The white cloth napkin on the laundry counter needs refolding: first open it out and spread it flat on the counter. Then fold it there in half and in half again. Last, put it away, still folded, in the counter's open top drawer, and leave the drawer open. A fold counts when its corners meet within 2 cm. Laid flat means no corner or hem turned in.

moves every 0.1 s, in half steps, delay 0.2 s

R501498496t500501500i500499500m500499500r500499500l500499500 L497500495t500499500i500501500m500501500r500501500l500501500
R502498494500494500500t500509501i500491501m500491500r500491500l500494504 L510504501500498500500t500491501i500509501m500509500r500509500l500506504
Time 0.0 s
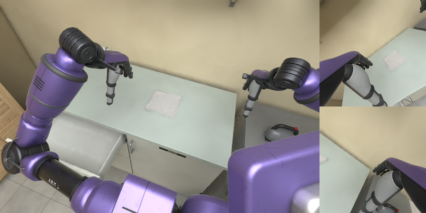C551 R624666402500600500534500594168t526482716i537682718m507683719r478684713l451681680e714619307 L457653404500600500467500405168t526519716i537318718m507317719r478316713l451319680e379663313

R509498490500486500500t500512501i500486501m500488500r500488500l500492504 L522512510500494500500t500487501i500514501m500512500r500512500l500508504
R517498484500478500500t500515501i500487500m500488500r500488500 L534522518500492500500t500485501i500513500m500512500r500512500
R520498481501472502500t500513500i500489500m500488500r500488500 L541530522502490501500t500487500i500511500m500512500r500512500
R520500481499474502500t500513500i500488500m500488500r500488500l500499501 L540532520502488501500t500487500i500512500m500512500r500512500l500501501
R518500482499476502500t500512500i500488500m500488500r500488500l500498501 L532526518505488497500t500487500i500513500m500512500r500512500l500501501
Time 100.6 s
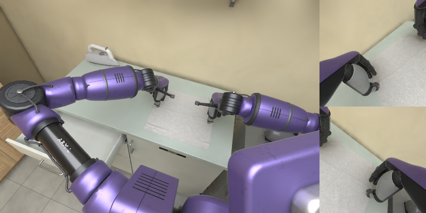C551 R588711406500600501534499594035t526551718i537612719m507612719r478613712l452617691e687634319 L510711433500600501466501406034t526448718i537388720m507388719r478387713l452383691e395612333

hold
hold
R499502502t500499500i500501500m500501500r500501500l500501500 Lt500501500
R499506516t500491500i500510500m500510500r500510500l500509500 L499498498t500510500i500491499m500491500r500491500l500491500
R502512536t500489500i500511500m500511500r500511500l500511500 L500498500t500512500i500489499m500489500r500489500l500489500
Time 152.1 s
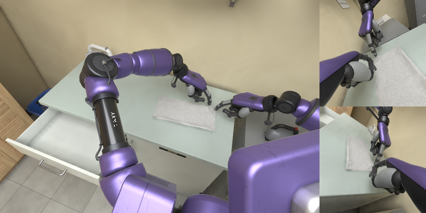C551 R626718409496600505436494576000t557637665i551692712m510570612r483566603l462566595e736643294 L566718444506600500400506499000t557363666i550308712m509430612r483434603l462434595e445607369

hold
hold
R499498496
hold
R501498496 L499496496
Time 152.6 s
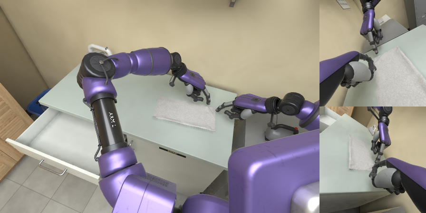C551 R627717406496600504435494576000t557637665i551692712m510570612r483566603l462565595e739643292 L564717444505600500400505499000t557363666i550308712m509430612r483434603l462434595e443607368

hold
L497496497
hold
L499496498
hold
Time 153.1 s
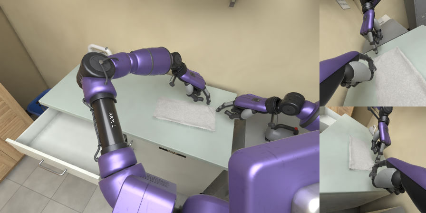C551 R627717406496600504435494576000t557637665i551692712m510570612r483566603l462565595e739642292 L564716444505600500400505499000t557363666i550308712m509430612r483434603l462434595e443606368

R495502503 L511500499
R490508512 L530504502
R486516519 L548510501e559534534
R487522517 L553516496e557540533
R489520509 L541520493e552532528
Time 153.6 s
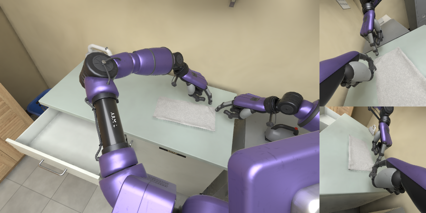C551 R626718408496600504435494576000t557637665i551692712m510570612r483566603l462565595e738643293 L569717444505600499400505499000t557363666i550308712m509430612r483434603l462434595e445607369

R491514502 L525516493e540528522
R494510498 L512514493
R497508497 L504512495
R499506498 L499510498
L499508498
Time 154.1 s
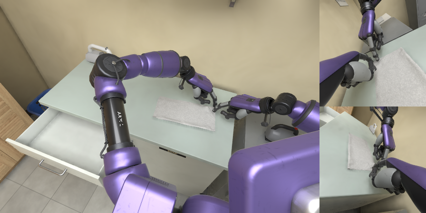C551 R624723410496600504435495576000t557637665i551692712m510570612r483566603l462565595e735646295 L577722443504600499400504499000t557363666i550308712m509430612r483434603l462434595e453610373

L499504496
L498502493
L496500491
L497498489
L497498489
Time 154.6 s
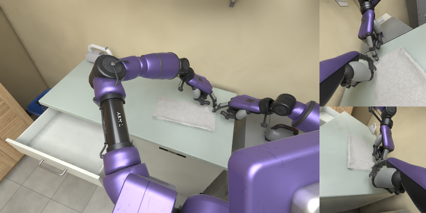C551 R624724410496600504435494576000t557637665i551692712m510570612r483566603l462565595e735647295 L577724443505600500400505499000t557363666i550307712m509430612r483434603l462434595e452611373

L498498491i500501501
L498498493
hold
hold
hold
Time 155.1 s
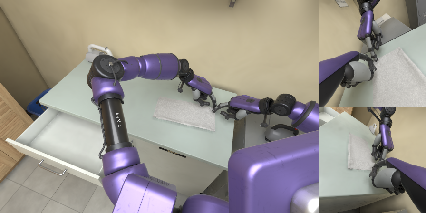C551 R624724410496600504435494576000t557637665i551692712m510570612r483566603l462565595e735647295 L576724441506600500400506499000t557363666i550307712m509430612r483434603l462434595e450611372

Li501501500
hold
R498500499
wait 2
Li500501501
hold
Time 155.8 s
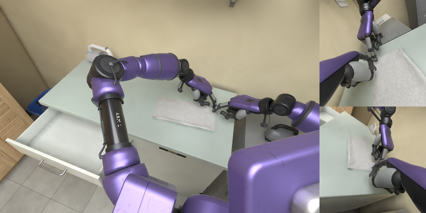C551 R624724410496600504435494576000t557637665i551692712m510570612r483566603l462565595e735647295 L576724441506600500400506499000t557363666i551308712m509430612r483434603l462434595e450611372

Li499501501
R501498498i499500500
R501496498 Li499501500
hold
hold
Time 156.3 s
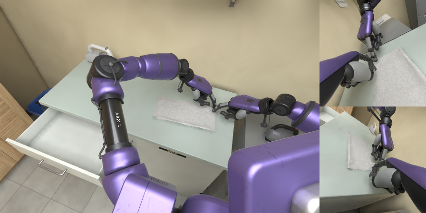C551 R624724410496600504435494576000t557637665i550692712m510570612r483566603l462565595e735647295 L576724441506600500400506499000t557363666i550308713m509430612r483434603l462434595e450611372

Li500501500
Ri501500500
hold
R499496496
hold
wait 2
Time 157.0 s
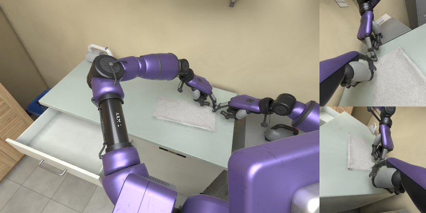C551 R624724410496600504435494576000t557637665i551692712m510570612r483566603l462565595e735647295 L576724441506600500400506499000t557363666i550308712m509430612r483434603l462434595e450611372

R499500498 L499500502
R499502498 L501498504
L500498506
R499500498 L500500506
L501496504i500499500
R499498498 L497492503
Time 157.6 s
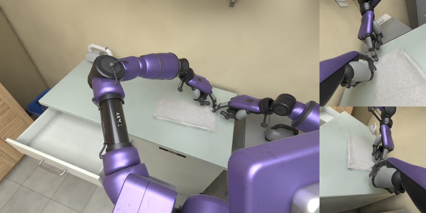C551 R624724410496600504435494576000t557637665i551692712m510570612r483566603l462565595e735647295 L577724442506600500400506499000t557363666i550308712m509430612r483434603l462434595e451611372

R499492498i499500500 L493482502
R501486498 L488474499
R502482507e484498512 L465474492
R504484514 L444484484
R504494514 L449500483
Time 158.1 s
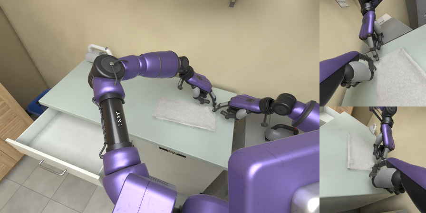C551 R624723410496600504435494576000t557637665i550692712m510570612r483566603l462565595e735646295 L576721443505600500400505499000t557363666i550307712m509430612r483434603l462434595e451610372

R500504508i501500500 L469514485
R503512505 L490518491
R504512501 L497516495
R499510496 L499510498
R497506495 L499508498
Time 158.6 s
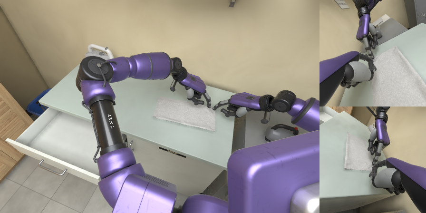C551 R625723414496600503435495576000t557637665i551692712m510570612r483566603l462565595e733645297 L566722441506600501400506499000t557363666i550307712m509430612r483434603l462434595e441611368

R499504496
R501502496
R501494498 L499492498i500501500
R500482494i499499501 L494480498
R498460470 L479458502
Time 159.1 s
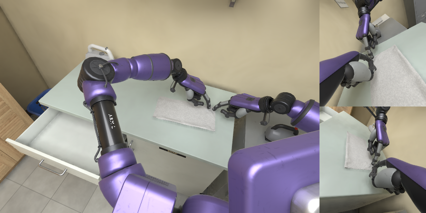C551 R625724414495600505435493576000t557637665i551693712m510570612r483566603l462565595e734647296 L566724440506600500400506499000t557363666i550307712m509430612r483434603l462434595e442612369

R496442443 L460440503e502490499
R492434419501500498500e524470480 L450434500
R491444414e525470478 L454444499
R493468444 L471470500
hold
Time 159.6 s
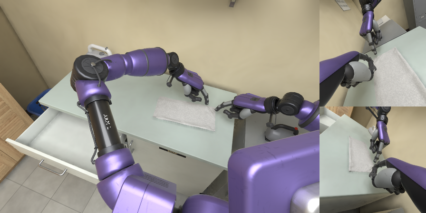C551 R625714403496600506436493577000t557637665i550692713m510570612r483566603l462565595e740641291 L559713441506600501400506499000t557363666i550308712m509430612r483434603l462434595e436607365

R502504501i501501499
hold
hold
hold
R499496496 L498498499
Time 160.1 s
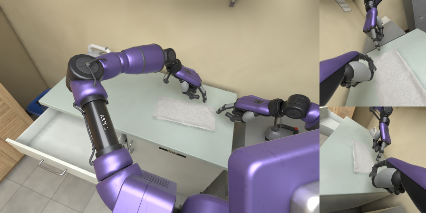C551 R624711397496600504436494576000t557637665i551692712m510570612r483566603l462565595e742638289 L556710442506600500400506499000t557363666i550308712m509430612r483434603l462434595e434606364

R499496496
hold
L499496496
hold
hold
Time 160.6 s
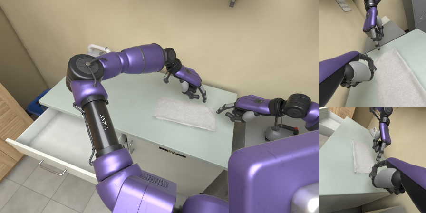C551 R624710396496600504436494576000t557637665i551693712m510570612r483566603l462565595e742637289 L556709442505600500400505499000t557363666i550308712m509430612r483434603l462434595e434606364

Rt500497504i499499501m500500501
Rt498474527i495497503m500497522r499499504l500499502
Rt489425552i490490506m499517570r499498547l503490520
Rt478381548i489492504m498573597r496544599l499510570
Rt476381522i492491504m498609576r494601599l492570591
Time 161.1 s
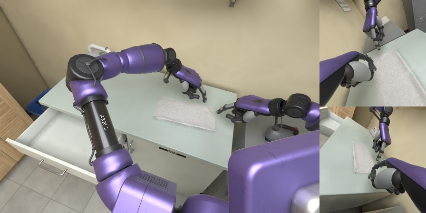C551 R624710396496600504436494576000t556621684i547691714m510567627r483564607l462564597e742637289 L556709442505600500400505499000t557363666i550308712m509430612r483434603l462434595e434606364

Rt481428501i496498501m499588532r496614553l485623555
Rt490464494m500541504l492594512
Rt495486496m500514499r501528497l497538492
Rl501512494
hold
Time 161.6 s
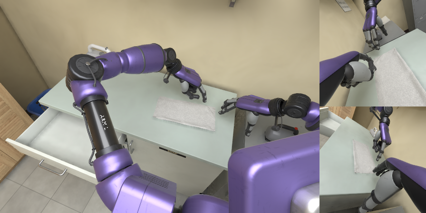C551 R624710396496600504435494576168t528486718i537682718m507678720r478678714l451672685e742637289 L556709442505600500400505499000t557363666i550308712m509430612r483434603l462434595e434606364

Rl499507496 Lt499511513i498501501m500501507r500500501
Lt495548542i493504504m500498543r500505524l501503506
Lt485593554i489510506m499456591r498484578l502504546
Lt478621537i490509505m498399593r495422604l496465587
Lt476602509i494506502m498406555r496382576l485400579
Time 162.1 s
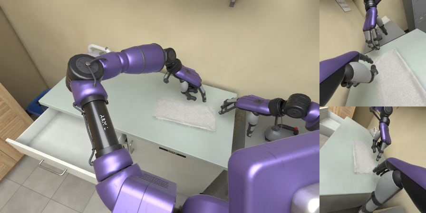C551 R624710396496600504436494576168t526481716i537682718m507683719r478684713l452677682e742637289 L556709442505600500400505499000t555393697i545310715m510433643r483440619l463437601e434606364

Lt484555496r498403526l487386532
Lt491526494i499499500m499473500l497433497
Lt497511497m500483499r500487498l501476490
Ll501491495
hold
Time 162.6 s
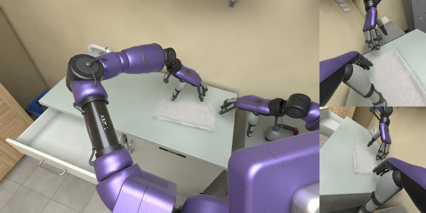C551 R624710396496600504436494576168t526481716i537682718m507683719r478684713l452677682e742637289 L556709442505600500400505500167t527515717i537319719m507323720r478319713l451328684e434606364

R497498497t500503501i500497501m500497500r500497500l499496502 Lt500497501i500507501m500503500r500503500l500499500
R488498492500496500500t500511502i500489501m500488500r500489500l500489505 Lt500489501i500516501m500512500r500512500l500507504
R478496490500492500500t500511501i500488501r500489500l500489505 L500498500500502500500t500484501i500514500m500512500l500508504
R468496487501490498500t500512500i500490499m500488500r500489500l500488505 L500498500500504500500t500487500i500511500m500512500r500511500l500507503
R465496486501490498500t500510500i500490500m500488500r500489500l499486502 L500498500500504500500t500489500i500512500m500512500r500512500l500506503
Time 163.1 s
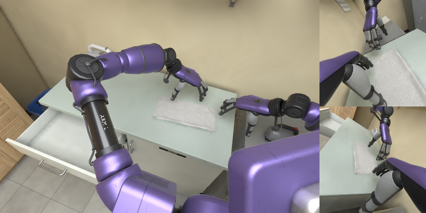C551 R622710395496600504434495575159t527489718i537673720m507675719r478676713l453665688e742637289 L556709442505600500400505499156t527510718i537331720m507325719r478325713l451325683e434606364

R459496482500488500500t500512500i500489500m500488500r500489500l499488501 L500496500500506500500t500487500i500513500m500512500r500512500l500503502
R457494482500486500500t500512500i500488500m500488500r500489500l500490499 L502494501499506502500t500486500i500512500m500512500r500512500l501503502
R455494483500486500500t500511500i500489500m500488500r500489500l500490500 L504496501499506502500t500488500i500513500m500512500r500512500l501508503
R451496482500486500500t500511500i500489500m500488500r500489500l500488500e468514526 L502498501501506502500t500489500i500513500m500512500r500512500l501509504
R450496479500486500500t500511500i500488500m500488500r500489500l500488500e465514527 L499500502502504501500t500490500i500512500m500512500r500512500l500507503
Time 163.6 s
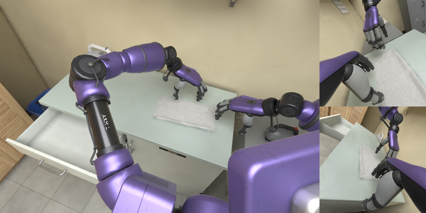C551 R612709392497600503426495567122t527508718i537655719m507656719r478658713l452644691e737638293 L556709443505600499400505505115t527489718i537350719m507344719r478343713l452333687e436607365

R448496479500484500500t500510500i500489500m500488500r500488500l500490500e466514526 L499496502500504500500t500490500i500512500m500512500r500512500l500512502
R451496484499484502500t500510500i500488500m500488500r500488500l500495500 L500496500500506500500t500491500i500512500m500512500r500512500l500512501
R449496488499486502500t500510500i500488500m500488500r500488500l500497500 L502496501502506501500t500491500i500512500m500512500r500512500l500512500
R451498490500488500500t500510500i500488500m499488500r500488500 L501500498499506502500t500491500i500505500m500512500r500512500l500511500
R448498493500488500500t500510500i500489500m499489500r500488500 L500500500499506502500t500491500i500504500m500510500r500511500l500512500
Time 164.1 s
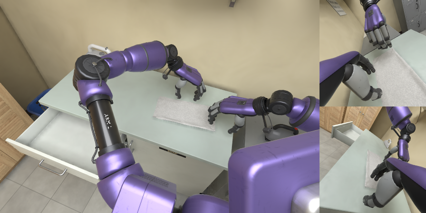C551 R599708388497600502416496555086t527524718i537636720m508636719r478639713l452629691e730638299 L557708444505600500401505510079t527473718i537371719m507364719r478363713l452352691e439608367

R449498498499488502500t500511500i500494500m500495500r500495500 Lt500491500m500505500r500505500l500511500
R449500502499488502500t500501500i500498500r500495500 L501500496499504502500t500501500m499500500r500503500l500511500
R448500506502490501500t500508499i500494499m500496499e451518527 Lt500494499i500506499m500503499
R449500510502492501500t499500500i500499500m500499500e446514528 L501498498502504501500t500501500i501500500m500501500
R449500510502492501500t500508499i500496500m500498500e447520526 L499498498502504501500t500492499i500502500m500502500
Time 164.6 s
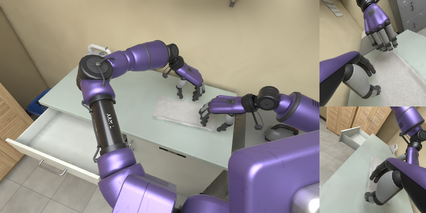C551 R585708388497600500410497544062t527536718i536624720m507625719r478625713l452628691e718640307 L557709444503600499401503515062t527464718i536377719m507375719r479376713l452371691e441609368

R449500512502490501500t500501500i500502500m500501500e445524524 L499498498500504500500t500500501i500498501
R449502512502492501500 L501500496499504502500t500497500i500501500
R448500514504492501500m500501500 L501498496499504502500t500501500i500498500
R449502512504492501500 L499500496499504502500i500499500
R451502513504492501500 L499500496500504500500
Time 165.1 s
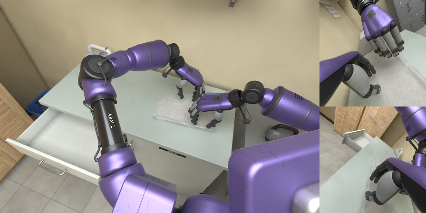C551 R571709392498600499407499535055t526541717i536622719m507623719r478624713l452628691e704641314 L557709444503600499402503519055t527459718i537378719m507377719r479376713l452372691e443609369

R452502513504492501500 L499500496
R457504513504494501500e448520514 L500502494501502502500
R463504512502496501500e451514513 L500502494501504502500
R467502513502496501500 L500502492
R471504515504496501500 L500504494
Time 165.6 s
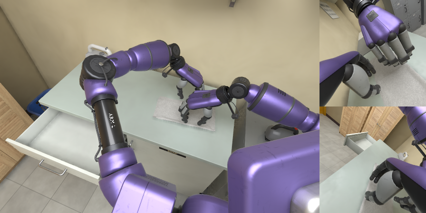C551 R558710397499600499404499527056t526541717i536623719m507623719r478624713l452628691e689643319 L557710443502600500402502522056t527459717i537377719m507377719r479376713l452372691e444610369

R471504513 L499504496500502500500
R476504512504500501500 L500504494
R483506516504500501500 L498506491
R485508515 L496508491
R488508511 L498508493
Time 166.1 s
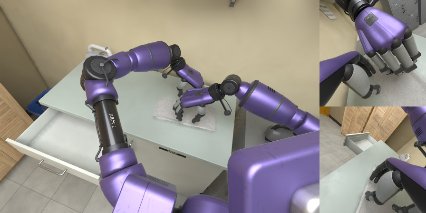C551 R551712401499600499403499524056t526541717i537623719m507623719r478624713l452628691e678645321 L558712442502600500403502524056t527459717i537377719m507377719r479376713l452372691e444611370

R491504510 L500504494
R493502509 L500502494
R496500505
R498500499
L499498498
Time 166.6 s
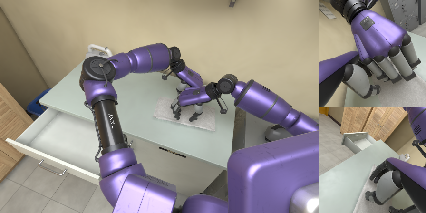C551 R549714405499600500403499524056t526541717i536623719m507623719r478624713l452628691e673647322 L557714441502600500403502524056t527459717i537377719m507377719r479376713l452372691e443611369

hold
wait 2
L499498498
R501500498 L499500498
hold
hold
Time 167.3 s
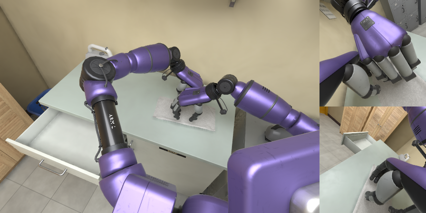C551 R549714405498600500403498524056t526541717i537623719m507623719r478624713l452628691e673647322 L557714441502600500403502524056t527459717i537377719m507377719r479376713l452372691e443611369

hold
hold
R499512498 L501512498
R499526498e480522503 L503528497
R499530498 L503532497
R498520499 L501520498
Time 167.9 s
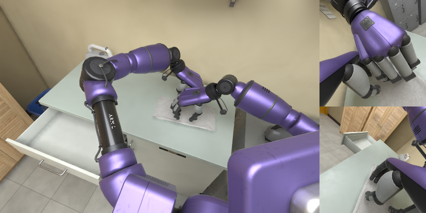C551 R549715406498600501403498524056t526541717i536623719m507623719r478624713l452628691e673648322 L557715441502600500403502524056t527459717i537377719m507377719r479376713l452372691e443612370

R499508496 L499506496500500500500
Lt500500501
R501502498
hold
Rt500500501
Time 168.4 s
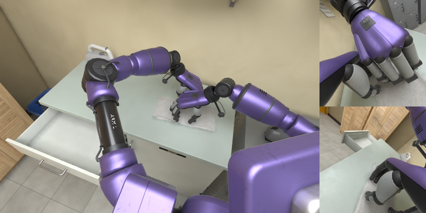C551 R548720405499600500403499524056t526541717i536623719m507623719r478624713l452628691e672649322 L558720441501600499403501524056t527459717i537377719m507377719r479376713l452372691e444614371

Rt500504500i500496500m500495500r500494500l500495500 Lt500495500i500505500m500505500r500505500l500505500
hold
Rt500505500i500496500m500495500r500494500l500495500 L499502498t500494500i500505500m500505500r500505500l500505500
Ri500496500m500495500r500494500l500495500 Lt500495500i500505500m500505500r500505500l500505500
Rt500504500i500496500m500495500r500494500l500495500 Lt500495500i500505500m500505500r500505500l500505500
Rt500505500i500496500m500495500r500494500l500495500 Lt500495500i500505500m500505500r500505500l500505500
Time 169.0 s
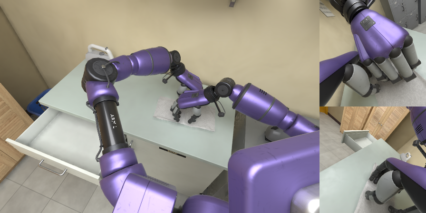C551 R549720406499600500403499524049t526544717i536619719m507618719r478618713l452623691e672649322 L558720441501600500403501524046t527455718i537382719m507382719r479381713l452377691e444614371

Rt500505500i500496500m500495500r500494500l500495500 Lt500494500i500505500m500505500r500505500l500505500
Rt500505500i500496500m500495500r500494500l500495500 Lt500494500i500505500m500505500r500505500l500506500
Rt500505500i500496500m500495500r500494500l500495500 Lt500494500i500506500m500505500r500505500l500506500
Rt500505500i500496500m500495500r500494500l500495500 Lt500494499i500506500m500505500r500505500l500506500
Rt500505500i500496500m500495500r500494500l500495500 Lt500494499i500506500m500505500r500505500l500506500
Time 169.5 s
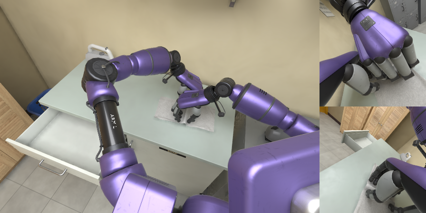C551 R549720406499600500403499524036t526549718i536612719m507610719r478608713l451615691e672649322 L558720441501600500403501524031t527448718i537390720m507391719r479390713l451386691e444614371

Rt500505500i500496500m500495500r500494500l500494500 Lt500494500i500506500m500505500r500505500l500506500
Rt500506500i500496500m500495500r500494500l501494500 Li500506500m500505500r500505500l501506500
Rt500506500i500496500m500495500r500494500l501494500 Lt500496500i500506500m500505500r500505500l501506500
Rt500506500i500495500m500495500r500494500l500495500 Lt500494500i500506500m500505500r500505500l500506500
Rt500506500i500495500m500495500r500494499l500495500 Lt500493499i500507499m500505500r500505500l500506500
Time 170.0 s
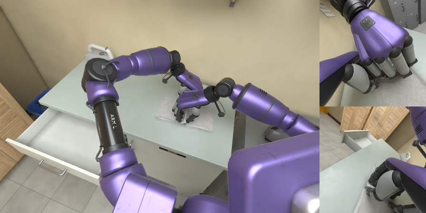C551 R549720406499600500403499524022t526556718i536606719m507602719r478598713l451606691e672649322 L558720441501600500403501524015t527441718i537400720m507399719r479398713l451396691e444614371

Rt500506500i500495500m500495500r500494499l500495500 Lt500494500i500507500m500505500r500505500l500506500
Rt500506500i500495500m500495500l500495500 Lt500494500i500506500m500505500r500505500l500506500
Rt500507500i500495500m500495500r500498500l500495500 Lt500494500i500505500m500505500r500505500
Rt500507500i500495500m500495500l500495500 Lt500493499i500504499m500505500r500505500
Rt500507499i500495500m500495500 Lt500491499m500505500r500505500
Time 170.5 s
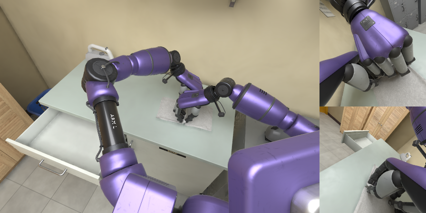C551 R549720406499600500403499524006t526564718i536599719m507594719r478589712l452597691e672649322 L558720441501600500403501524000t527434718i537409720m507407719r479406713l452406691e444614371

Rt500507499i500494500 Lt500491497i499506498m500501499
Rt500508499i500494499 Lt501482494i499511496m500503498
Rt501507498i500496499m500497499l500499500 Lt502472490i498517494m501506497
Rt502518494i499490496m500495497 Lt503469489i498518493
Rt503527490i499485494m501492496
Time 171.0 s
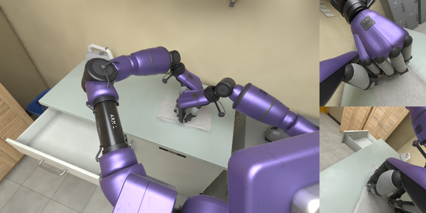C551 R548720406499600500403498524000t526569719i537593721m507589720r478588713l452592691e673649322 L558720441501600499403501524000t526432719i537409721m507411719r479412713l451408691e444614371

Rt503531489i499483494m501492496
Lm500506497
hold
hold
hold
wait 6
